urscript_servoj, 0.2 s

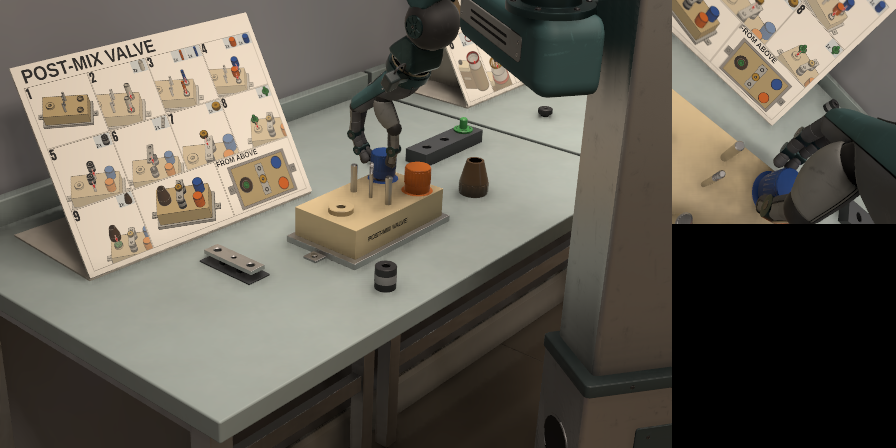R joints -28 62 122 -33 -4, 421 207 97, -10 -10 -99, 85 51 -13, 35, tips 16 23 124, 21 71 125, 5 75 126. Torso joints 928. Base. Camera -1075 646 731, 87 -22 -43, -24 -97 1
servoj([-0.4864, 1.0900, 2.1217, -0.5835, -0.0636])
rq_move(163)
set_thumb([0.016, 0.023, 0.124])
set_index([0.021, 0.071, 0.125])
set_middle([0.005, 0.075, 0.126])
set_torso([0.928])
set_base([0.000, 0.000, 0.0000])

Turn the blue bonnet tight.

servoj([-0.4181, 1.0920, 2.1289, -0.5889, -0.0656])
rq_move(170)
set_middle([0.004, 0.070, 0.125])
set_base([0.000, 0.000, -0.0005])
